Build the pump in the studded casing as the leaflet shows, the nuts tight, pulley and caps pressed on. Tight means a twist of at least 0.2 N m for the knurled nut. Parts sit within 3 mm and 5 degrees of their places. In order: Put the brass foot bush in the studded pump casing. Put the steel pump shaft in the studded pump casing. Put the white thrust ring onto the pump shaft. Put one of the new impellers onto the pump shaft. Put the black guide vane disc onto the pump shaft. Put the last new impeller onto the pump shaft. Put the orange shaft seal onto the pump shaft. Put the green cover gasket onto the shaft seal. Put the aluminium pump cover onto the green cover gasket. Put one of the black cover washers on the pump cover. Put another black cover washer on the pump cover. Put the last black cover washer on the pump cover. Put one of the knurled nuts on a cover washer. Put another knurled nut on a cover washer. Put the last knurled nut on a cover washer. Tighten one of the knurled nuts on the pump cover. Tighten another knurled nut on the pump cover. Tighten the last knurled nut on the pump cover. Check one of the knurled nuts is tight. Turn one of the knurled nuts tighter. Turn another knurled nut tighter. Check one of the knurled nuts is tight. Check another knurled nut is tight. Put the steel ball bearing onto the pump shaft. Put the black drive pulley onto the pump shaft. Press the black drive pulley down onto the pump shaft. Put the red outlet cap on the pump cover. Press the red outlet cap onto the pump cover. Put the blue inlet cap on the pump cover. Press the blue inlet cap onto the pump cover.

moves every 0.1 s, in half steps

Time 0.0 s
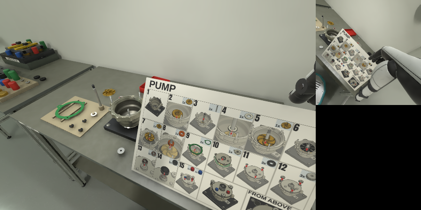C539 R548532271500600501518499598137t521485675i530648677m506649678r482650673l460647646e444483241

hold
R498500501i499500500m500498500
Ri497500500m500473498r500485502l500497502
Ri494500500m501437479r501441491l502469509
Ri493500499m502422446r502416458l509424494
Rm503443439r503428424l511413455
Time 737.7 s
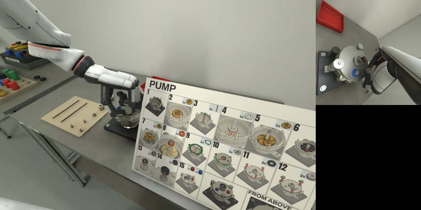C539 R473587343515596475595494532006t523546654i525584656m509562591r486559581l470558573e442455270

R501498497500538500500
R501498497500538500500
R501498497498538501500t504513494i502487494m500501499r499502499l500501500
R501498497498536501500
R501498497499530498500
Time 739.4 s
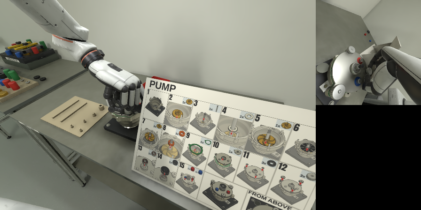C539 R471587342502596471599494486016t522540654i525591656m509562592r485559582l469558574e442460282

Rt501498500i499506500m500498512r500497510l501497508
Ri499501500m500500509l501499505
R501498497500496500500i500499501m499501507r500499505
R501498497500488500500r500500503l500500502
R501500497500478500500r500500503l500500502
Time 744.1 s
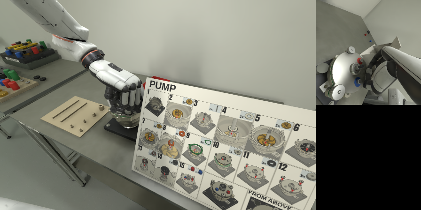C539 R472587343502596471599494486005t521547654i526582656m509564589r486561579l469560572e442460282

Rt505511495i502490496
Rt502504499i501496499
Rt500499500i500501500
Rt500499500
Rt500498499i499501499
R499500498t500498499i499501499
Rt501494501i499506500m500499503r500499502l500499502
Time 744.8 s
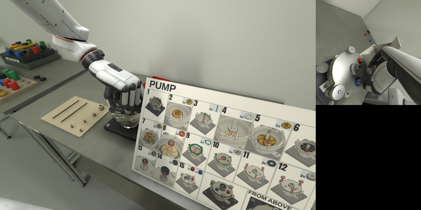C539 R472587343502596471599494486010t521544654i525585656m509564589r486561579l469560572e442460282

Rt502493500i499511500m500499508r500500505l500500504
R501498497t502496500i498511500m500498512r500497508l501498505
Rt502498500i500505500m500498510r500498508l501499506
Ri500500501m499500508r500498507l501499506
Rm499501505r500499506l501498505
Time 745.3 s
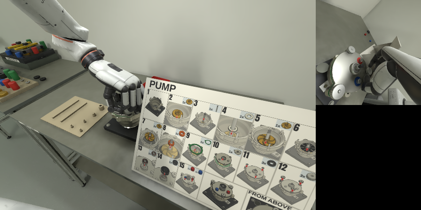C539 R472587342502596471599494486019t524538655i524595657m509561603r486558590l468558581e442460282

R501498497500498500500r500499504l502498504
R501500497500492500500m500500502l502498503
R502500499500484500500i500499499
R502498499500474500500
R501498497500466500500
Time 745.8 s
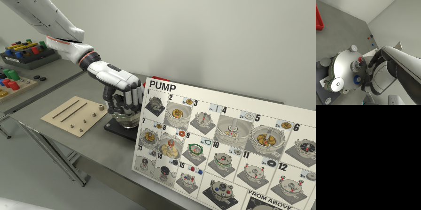C539 R472587343506595471600494502019t524538655i525595657m509562605r486557593l470555585e442459279

R501498497500462500500
R501500497502462499500
R501500497502462499500
R501498497500462500500
R502498499500462500500
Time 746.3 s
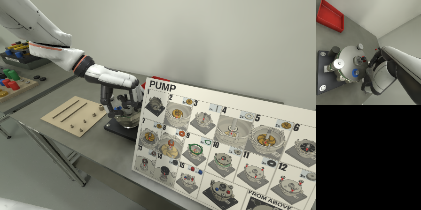C539 R473587343516595474592494538019t524539654i525595656m509561605r486557593l470555585e442455270

R502498499503466501500
R501500497503472501500
R501500497502478499500
hold
R502498499501498502500
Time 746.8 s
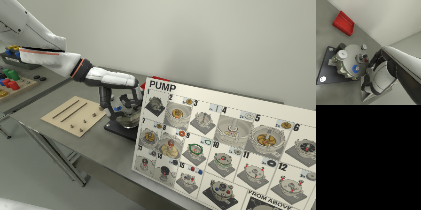C539 R473587343521595479583494556019t524538655i524594656m509562605r486557593l470555585e442453263

R502498499501500502500
Rt500502500i500497500
Rt500505500i500495500
hold
Ri500495500
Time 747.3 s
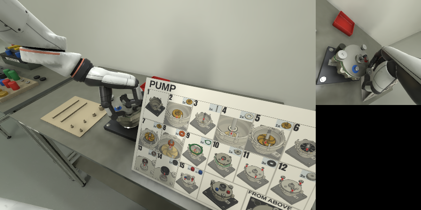C539 R473587343521596479583494556013t524542655i525591657m509561605r486557593l470555585e443453262

Rt500502500i500495500
Ri501494500
Rt501503500i501494500
Rt501504499i501494499
Rt501505499i500499499
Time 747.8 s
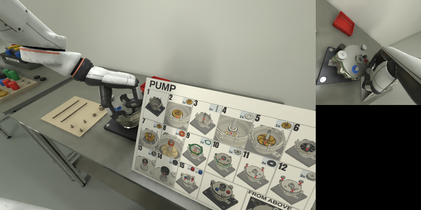C539 R473587343521596479583494556007t524545655i526584657m509562606r486557593l470555585e443453262

hold
Rt500504498i500494497m500500498r500500499l500500499
R501500497500508500500t501509496i502488495m500499495r500500496l500500496
R501500497500518500500t501513494i503484493l501500496
R499500498500528500500i503486493m500500495r500500496l501501496
R499498498500534500500t502513495i502486494m500500495r500500496l501501496
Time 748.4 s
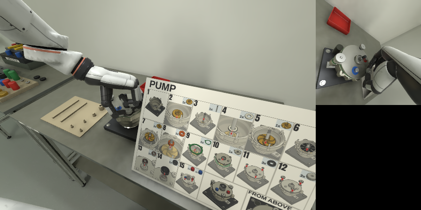C539 R473587343518596477589494545004t523547654i526582656m509561601r486557589l471556581e442454266

R501498497500538500500r500500496
R501498497500538500500m500500496r500501496l500501497
R502500495497538499500t503514494m500500496r500501496l500501497
R501500493497540499500
R500498491500540500500m500500496r499501496l500501497
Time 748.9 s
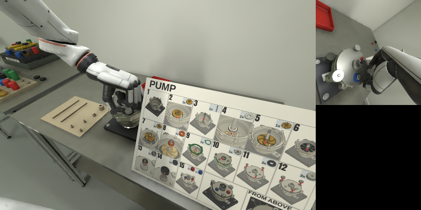C539 R472587344509596472599494511003t523547654i526581656m509561594r486558583l470557575e442458276

R501498488500538500500
R501498488500532500500m500501497r499501497l500501498
R499498489500524500500
R499498489500514500500m500502498r500502499l499501499
hold
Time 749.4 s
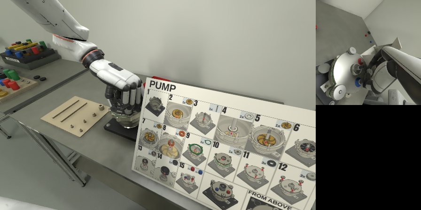C539 R472587343502596471599494487004t523547654i526581656m509563590r486559580l469559573e442460282

hold
Rt502507497i501493497
Rt499500500i500499500m500499501r500499500
Rt500499500i500501500
Rt500499500i500501500
Rt500498500i500501499
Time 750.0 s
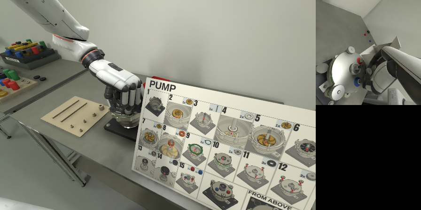C539 R472587342502596470599494486008t523545655i526585657m509563590r486560580l468559572e442460282

Rt500498500i500501499
Rt500492500i499509499m500499506r500500504l501499502
Rt500492500i498511499m500499508r500499505l502496505
Rt501495500i498510500m500500509r500496507l501497506
Rt501500500i499503501m500500509r500498509l501499507
